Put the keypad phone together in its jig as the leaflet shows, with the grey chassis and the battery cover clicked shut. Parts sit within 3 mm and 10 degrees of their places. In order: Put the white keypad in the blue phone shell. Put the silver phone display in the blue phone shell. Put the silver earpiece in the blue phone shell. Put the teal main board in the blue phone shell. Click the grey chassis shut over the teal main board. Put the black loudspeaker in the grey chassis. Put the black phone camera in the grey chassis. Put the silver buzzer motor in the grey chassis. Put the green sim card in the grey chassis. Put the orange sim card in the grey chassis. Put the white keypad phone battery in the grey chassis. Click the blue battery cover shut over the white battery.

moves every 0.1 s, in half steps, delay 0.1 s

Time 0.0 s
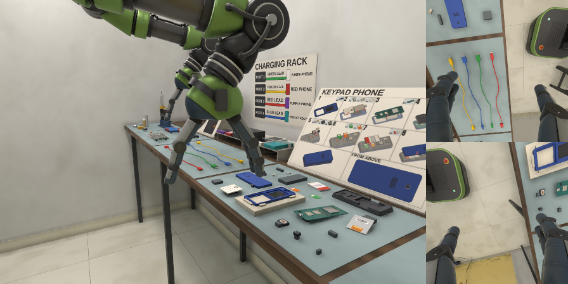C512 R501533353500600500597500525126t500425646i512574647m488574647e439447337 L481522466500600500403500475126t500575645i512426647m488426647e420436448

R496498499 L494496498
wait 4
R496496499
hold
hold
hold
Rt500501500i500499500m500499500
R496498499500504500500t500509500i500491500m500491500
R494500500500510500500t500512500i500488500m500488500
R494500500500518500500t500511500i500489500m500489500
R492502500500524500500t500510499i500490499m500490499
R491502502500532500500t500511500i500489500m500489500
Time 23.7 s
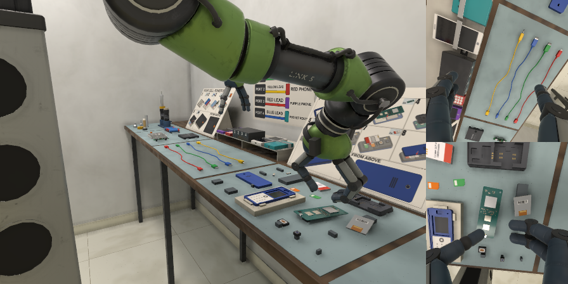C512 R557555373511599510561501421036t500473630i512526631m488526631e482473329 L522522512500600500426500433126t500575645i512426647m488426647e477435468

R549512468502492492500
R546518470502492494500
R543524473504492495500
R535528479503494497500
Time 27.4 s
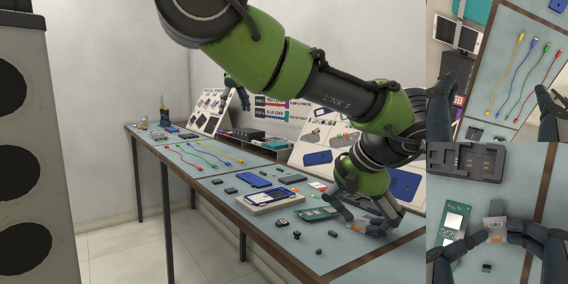C512 R571567366519597516566500425026t500479629i512521630m488521630e496474334 L522522512500600500426500433126t500575645i512426647m488426647e477435468

R498496499
R498492499
R498486499
R496480499
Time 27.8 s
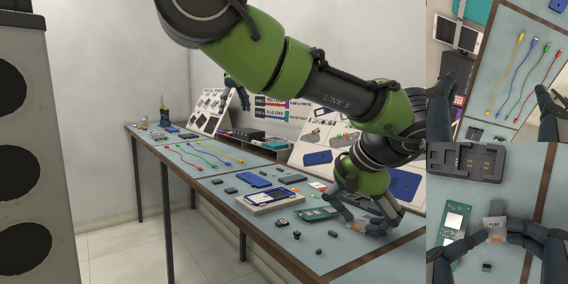C512 R571567366519597516566500425025t500478629i512521630m488521630e495474334 L522522512500600500426500433126t500575645i512426647m488426647e477435468

R493476502500502500500
R488476505
R485476510499502502500
R480478511497502503500
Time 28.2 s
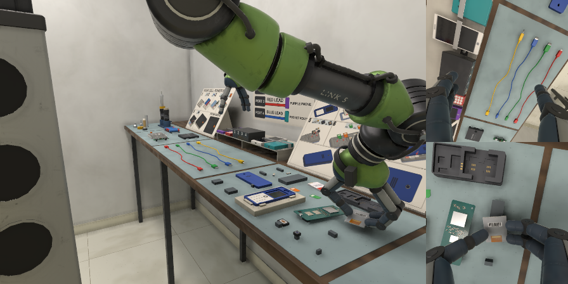C512 R570564366519597516565500424025t500478629i512521630m488521630e493474333 L522522512500600500426500433126t500575645i512426647m488426647e477435468

R479480515497504503500
R479482517
R475484520499504504500
R477486521499504504500
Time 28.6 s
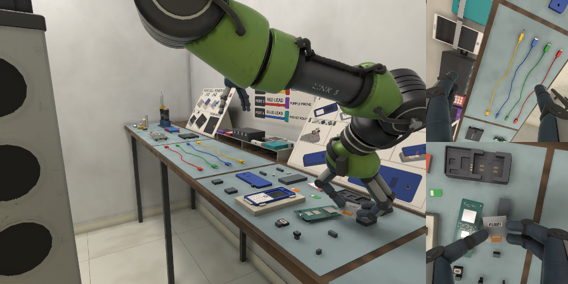C512 R567560369518597514564499423025t500478629i512521630m488521630e490474332 L522522512500600500426500433126t500575645i512426647m488426647e477435468

R477488521499506504500
R477490521499506504500
R477492521
R477494521499504504500
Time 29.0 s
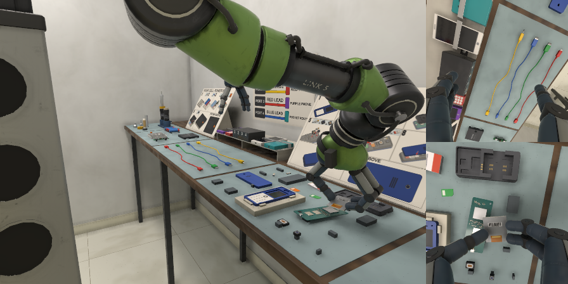C512 R564558372516598513562500421025t500478629i512521630m488521630e487473331 L522522512500600500426500433126t500575645i512426647m488426647e477435468

R475494522499504504500
R475494522499506504500
R477494521499506504500
R477496521
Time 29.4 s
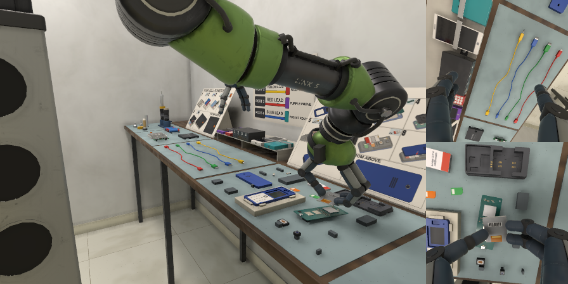C512 R560558376514598511560501420025t500478629i512521630m488521630e485473330 L522522512500600500426500433126t500575645i512426647m488426647e477435468

R477496521499504504500
R477496521499504504500
R477496521499504504500
R477498521499504504500
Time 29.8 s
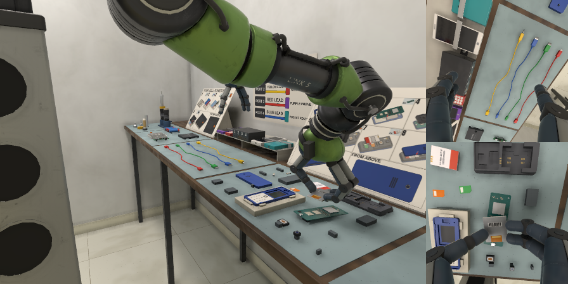C512 R556557380512599510558501418025t500478629i512521630m488521630e484473329 L522522512500600500426500433126t500575645i512426647m488426647e477435468

R477498522499506504500
R477500522499506504500
R477500522499506504500
R477500522499504504500
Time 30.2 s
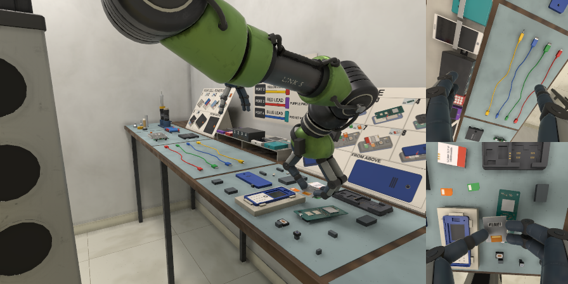C512 R553557383510599509555501416025t500478629i512521630m488521630e484473328 L522522512500600500426500433126t500575645i512426647m488426647e477435468

R477500522499504504500
R477502522499504504500
R477502521499504504500
R477502521499504504500
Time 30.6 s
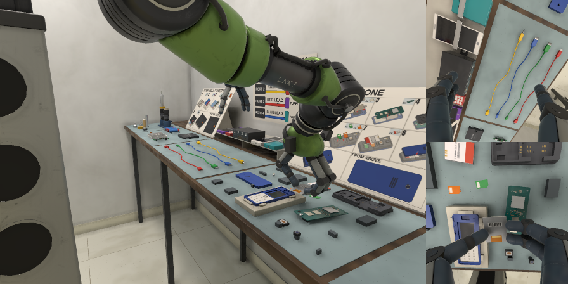C512 R549557387508599507553502415025t500478629i512521630m488521630e484473326 L522522512500600500426500433126t500575645i512426647m488426647e477435468

R475500520499504504500
R475500522499506504500
R477502522499506504500
R477504522499506504500
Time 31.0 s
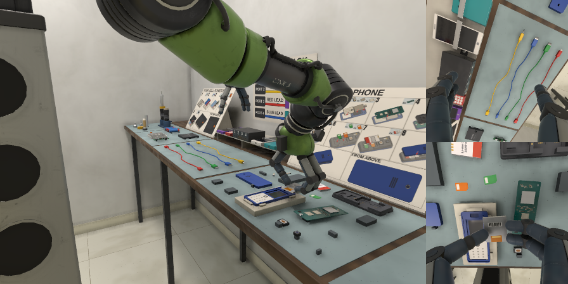C512 R545557391506600506551502414025t500478629i512521630m488521630e484473325 L522522512500600500426500433126t500575645i512426647m488426647e477435468

R477506522499504504500t500504498m500499500
R477506521499504504500
R479508521499504504500
R480510519499504504500
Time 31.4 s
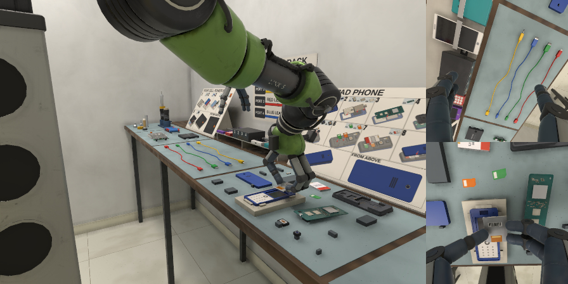C512 R542559395504600505548502412025t500479629i512521630m488521630e485473325 L522522512500600500426500433126t500575645i512426647m488426647e477435468

R483512516
R488514513501502502500
R491512508501502502500
R495510503
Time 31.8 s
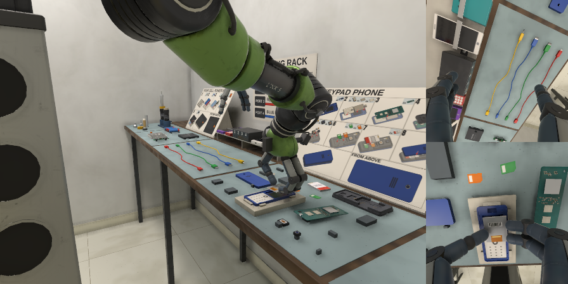C512 R539561398503600504546502411025t500479629i512521630m488521630e487473325 L522522512500600500426500433126t500575645i512426647m488426647e477435468

R496506499
hold
hold
hold
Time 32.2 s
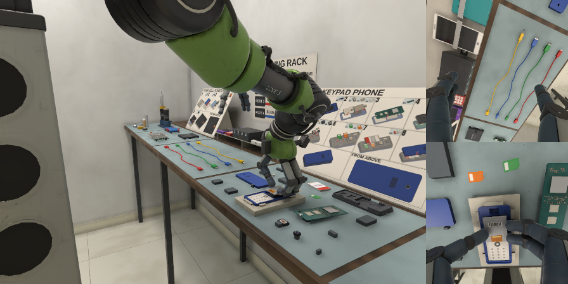C512 R538562398502600504546503411025t500479629i512521630m488521630e487473326 L522522512500600500426500433126t500575645i512426647m488426647e477435468

R499502498
R499504498
R499506498498502501500
R499506498497502503500
R498506499
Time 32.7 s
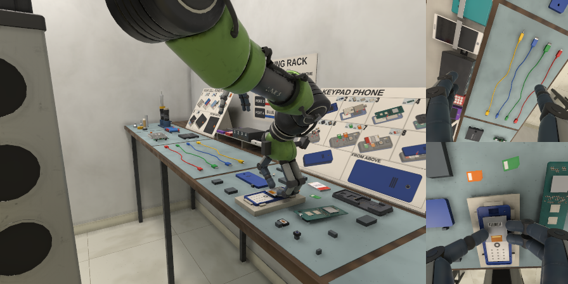C512 R538563398501600504545503411025t500479629i512521630m488521630e487473326 L522522512500600500426500433126t500575645i512426647m488426647e477435468

hold
R498502499
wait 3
R496498499
hold
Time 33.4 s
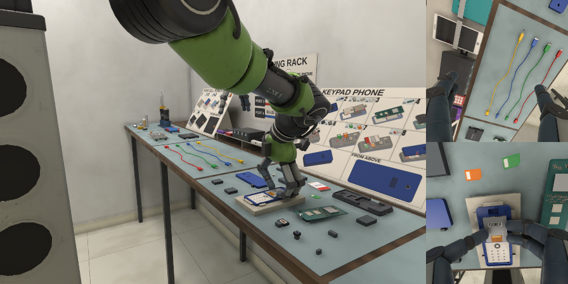C512 R538564398500600503545502411025t500479629i512521630m488521630e488473327 L522522512500600500426500433126t500575645i512426647m488426647e477435468

hold
hold
hold
R501500498
hold
hold
hold
R498498499
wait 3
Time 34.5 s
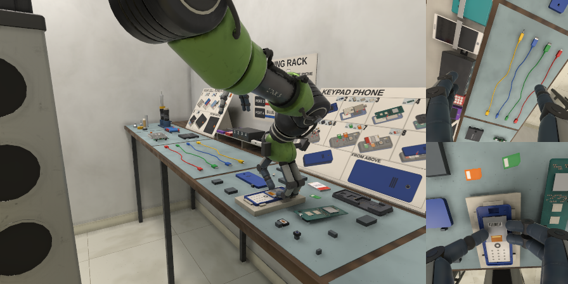C512 R538564398500600503545503411025t500479629i512521630m488521630e488473326 L522522512500600500426500433126t500575645i512426647m488426647e477435468

hold
hold
hold
R500498500
hold
hold
R501500498
hold
hold
hold
hold
R499500498
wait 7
Rt500501500i500498500m500499500
Rt500501500i500499500m500499500
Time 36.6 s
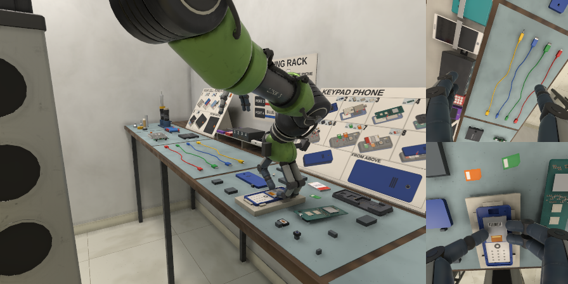C512 R538564398500600503545502411025t500479629i512521630m488521630e488473327 L522522512500600500426500433126t500575645i512426647m488426647e477435468

Rt500498500i500502500m500502500
Rt500497500i500503500m500503500
hold
Ri500502500
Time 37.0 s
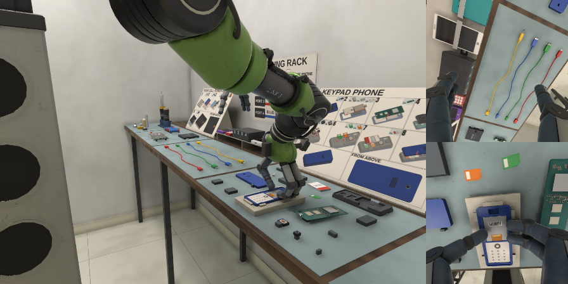C512 R538564398500600503545502411029t500477629i512523630m488522630e488473327 L522522512500600500426500433126t500575645i512426647m488426647e477435468

Rm500502500
hold
Rm500502500
Rm500501500
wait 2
R500490500498496501500t500504500i500495500m500496500
R500482500498492501500
R501476504496482501500t500504500m500496500
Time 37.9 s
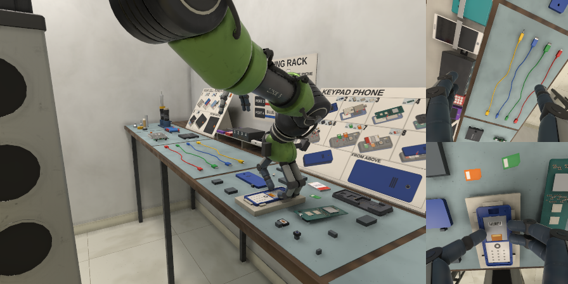C512 R538564398500600503545502411031t500476629i512523630m488524630e488473327 L522522512500600500426500433126t500575645i512426647m488426647e477435468

R501476504498474499500t500504500i500495500m500496500
R500480508498464499500t500504500m500496500
R500484508498456499500m500496500
R500488508498452499500t500501500m500499500
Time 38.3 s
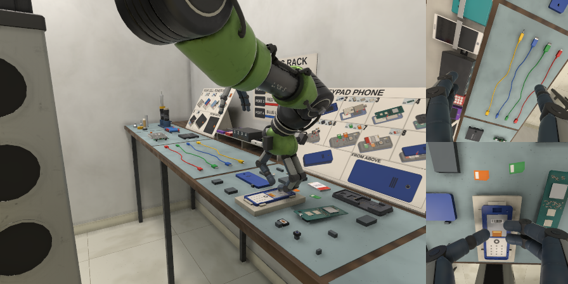C512 R538560399500600501556501417020t500481629i512517630m488519630e490473328 L522522512500600500426500433126t500575645i512426647m488426647e477435468

R500492508498450501500t500503499i500497499m500498500
R500494508499450502500t500501500i500499500m500500501
R502496509499450502500t500502499i500498499m500498500
R502498509500450500500t500499501i500501501
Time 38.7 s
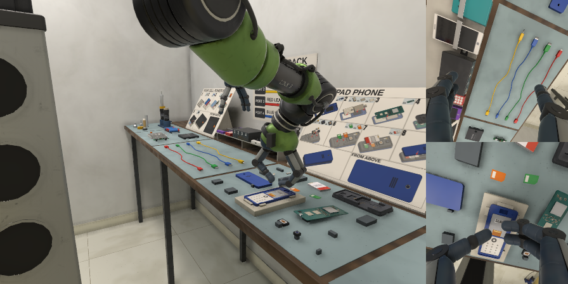C512 R539558401500600500577500436015t500484629i512515630m488517630e494474332 L522522512500600500426500433126t500575645i512426647m488426647e477435468

R502498509500448500500m500499500
R502498509500448500500
R501498511500448500500i500501500
R501498511500450500500
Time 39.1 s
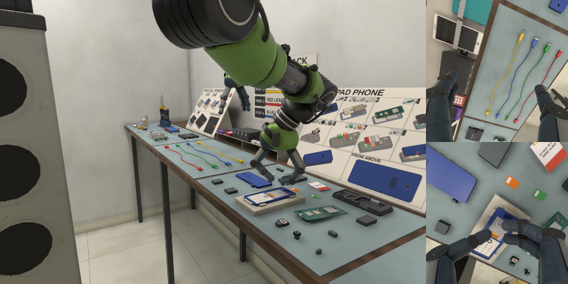C512 R539558402500600500592500461015t500483629i512515631m488516630e499474337 L522522512500600500426500433126t500575645i512426647m488426647e477435468

R503498511500450500500
R502498509500450500500
R503498511500450500500
R501498511499450502500
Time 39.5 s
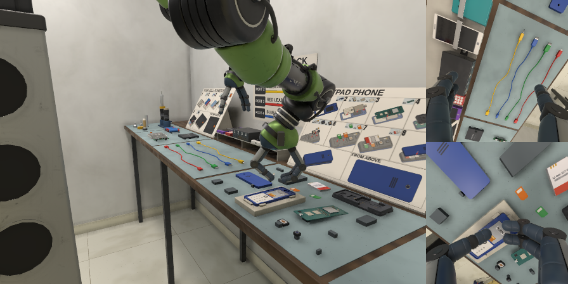C512 R540558404500600500599500490016t500483629i512516631m488516630e503473341 L522522512500600500426500433126t500575645i512426647m488426647e477435468

R503498511499450502500
R503498511500450500500
R503498511500450500500
R503498511500450500500
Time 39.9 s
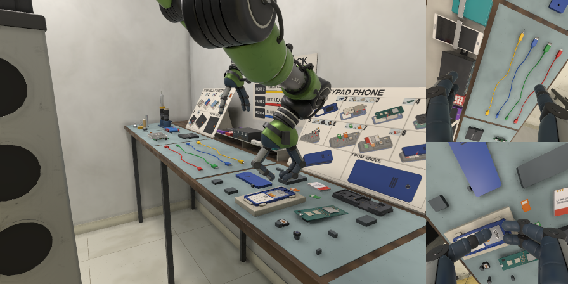C512 R540558406499600500598501518016t500483629i512516631m488516630e506472346 L522522512500600500426500433126t500575645i512426647m488426647e477435468

R503498511500448500500
R504498509498448499500
R503498511500448500500
R503498511500450500500
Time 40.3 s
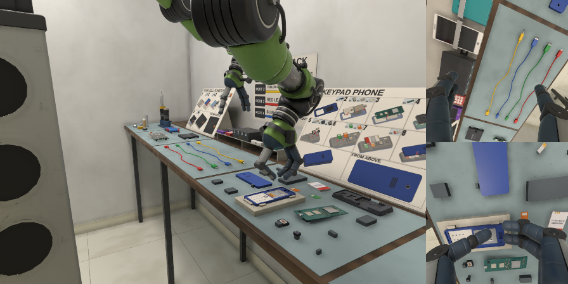C512 R541558408500600500589500546016t500483629i512516631m488516630e509471351 L522522512500600500426500433126t500575645i512426647m488426647e476435468

R502498513500450500500
R503500511500450500500
R503500511500450500500
R505498512500450500500
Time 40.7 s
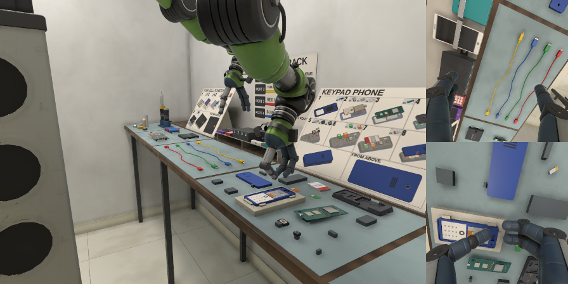C512 R542558411499600500572500570016t500483629i512516631m488516630e510470356 L522522512500600500426500433126t500575645i512426647m488426647e476435468

R505498512500450500500
R505498512501450498500
R505498512501450498500
R505498512500450500500
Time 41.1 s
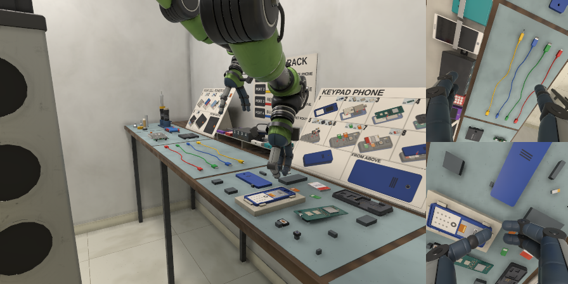C512 R543558413499600500549500587016t500483629i512516631m488516630e511469359 L522522512500600500426500433126t500575645i512426647m488426647e476435468

R504498514500448500500
R506500514500448500500
R506500514500448500500
R508500515501450498500
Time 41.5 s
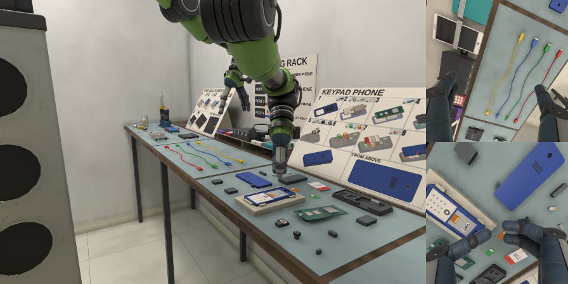C512 R544558415499600500521500598016t500483629i512516631m488516630e511468362 L522522512500600500426500433126t500575645i512426647m488426647e476435468

R506498514500450500500
R506498516501450498500
R508498517500450500500
R508498517501450498500
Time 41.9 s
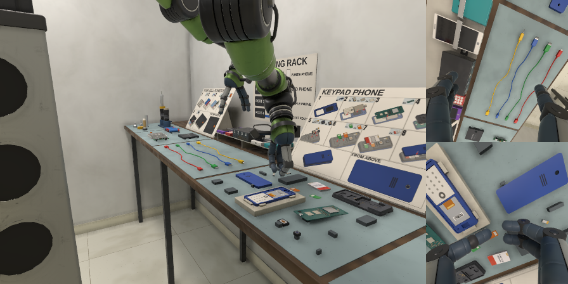C512 R545558418499600500492500600016t500483629i512516631m488516630e510468364 L522522512500600500426500433126t500575645i512426647m488426647e476435468

R507498519500450500500
R507498519500450500500
R509500519500450500500
R509500519501448498500
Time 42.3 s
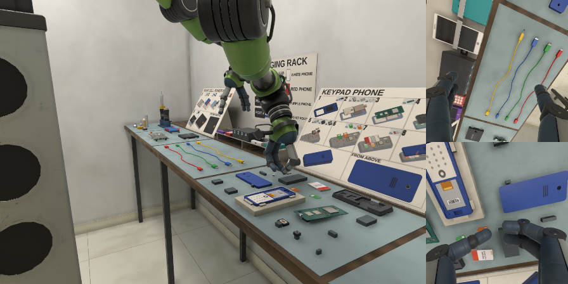C512 R546558421499600499464500593016t500483629i512516631m488516630e509467365 L522522512500600500426500433126t500575645i512426647m488426647e476435468

R509500519502448499500
R509500519502450499500
R511500518502450501500
R511498520500450500500
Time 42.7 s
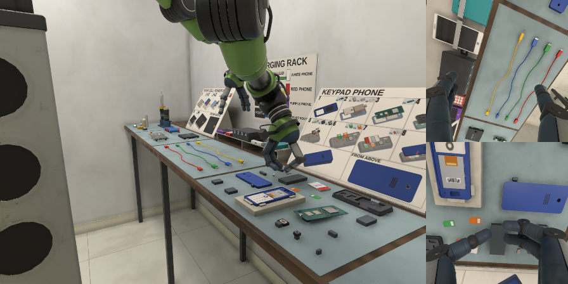C512 R548558425499600500438500579016t500483629i512516631m488516630e508467365 L522522512500600500426500433126t500575645i512426647m488426647e476435468

R511498520500450500500
R510498522501450498500
R512498522501448498500
R514500525502448499500
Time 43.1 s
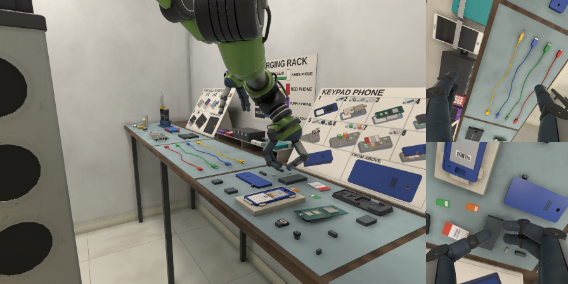C512 R550559428499600499419500558016t500483629i512516631m488516630e508468365 L522522512500600500426500433126t500575645i512426647m488426647e476435468

R514500525502450501500
R514500525502450501500
R514500525500450500500
R514502525500450500500
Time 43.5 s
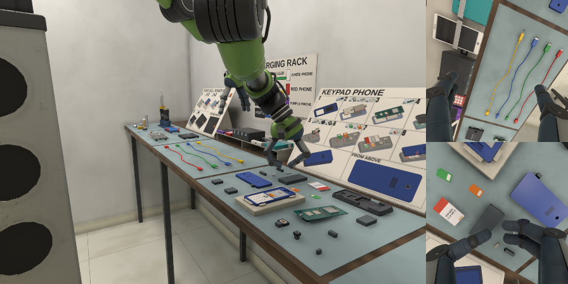C512 R552559433499600499405499532016t500483629i512516631m488516630e508468365 L522522512500600500426500433126t500575645i512426647m488426647e476435468

R514502525501450498500
R514504525502450499500
R514506525502448499500
R516510525502448501500
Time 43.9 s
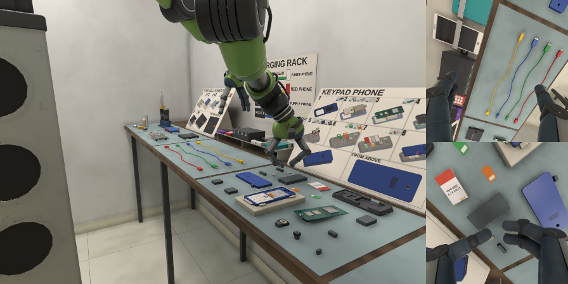C512 R555559437500600499400500503016t500483629i512516631m488516630e508468365 L522522512500600500426500433126t500575645i512426647m488426647e476435468

R517514528502450501500
R515518527502456501500
R512522524502462501500
R511522520500472500500
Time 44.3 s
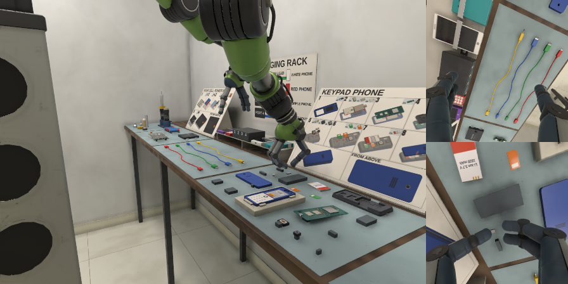C512 R558562442499600499403499475016t500483629i512516631m488516630e510466367 L522522512500600500426500433126t500575645i512426647m488426647e476435468

R508520515501480498500
hold
R501506502502494501500
R500500500502498501500
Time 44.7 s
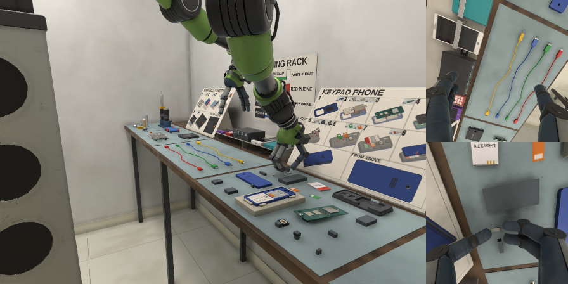C512 R559565445500600499408500462016t500483629i512516631m488516630e513464371 L522522512500600500426500433126t500575645i512426647m488426647e476435468

hold
R499498498
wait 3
R499500496
R499502496
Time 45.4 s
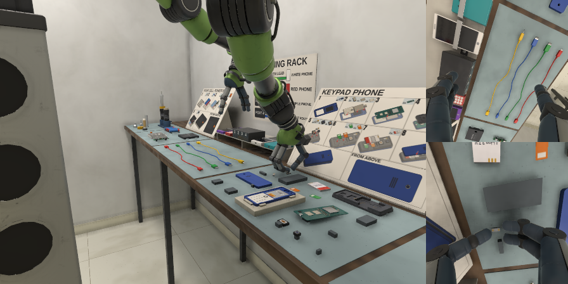C512 R559566446500600500408500461016t500483629i512516631m488516630e513464371 L522522512500600500426500433126t500575645i512426647m488426647e476435468

R499506496
R501506498
R501506498
R501506498
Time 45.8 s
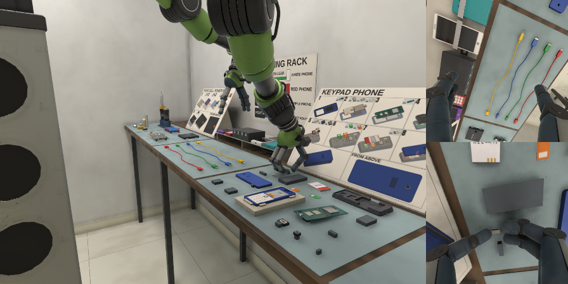C512 R559567445500600500408499461016t500483629i512516631m488516630e513464372 L522522512500600500426500433126t500575645i512426647m488426647e476435468

R499506498500498500500
R499504498
R499504496
hold
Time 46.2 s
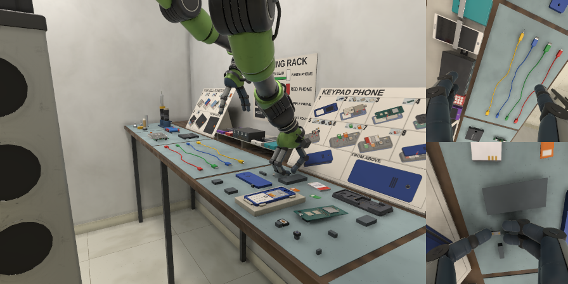C512 R559568445500600500408499460016t500483629i512516631m488516630e514463373 L522522512500600500426500433126t500575645i512426647m488426647e476435468

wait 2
Rt500504500i500496500m500496500
Rt500505500i500495500m500495500
Ri500495500
Rt500505500i500495500m500495500
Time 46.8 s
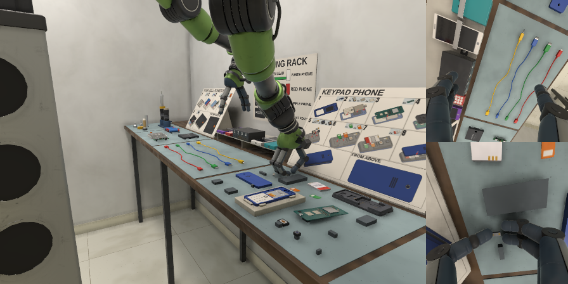C512 R560568445500600500408499460013t500485629i512515631m488515630e514463373 L522522512500600500426500433126t500575645i512426647m488426647e476435468

Rt500505500i500495500m500495500
Ri500495500m500499500
Rt500499500i500495500m500500499
Rt500502498i500500499m500497498
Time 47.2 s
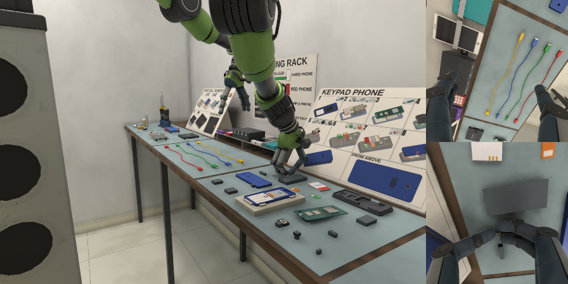C512 R560568445500600500408500460003t500489630i512508631m488512632e514463373 L522522512500600500426500433126t500575645i512426647m488426647e476435468

Rt500503498i500500499m500495498
Rt500504498i500500499
hold
hold
